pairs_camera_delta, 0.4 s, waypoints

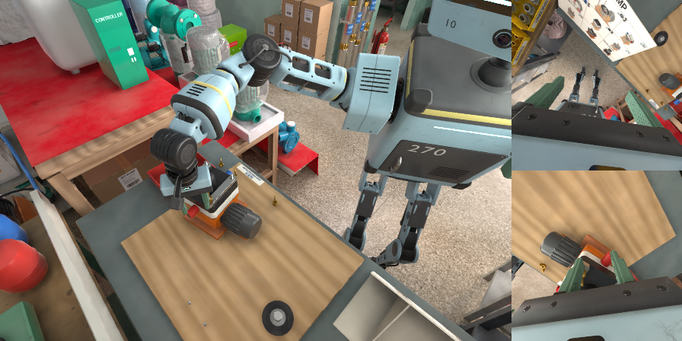R -158 94 699, 4 67 74, -97 21 -13, 48. L 423 8 368, 3 67 74, -96 -19 21, 110. Base. Camera 772, -3 -67 -74

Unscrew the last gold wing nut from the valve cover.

R: position x=+17 y=-31 z=+27 rotation rx=-0.1 ry=+2.4 rz=+2.2 grip=+1 | L: position x=+1 y=-1 z=+0
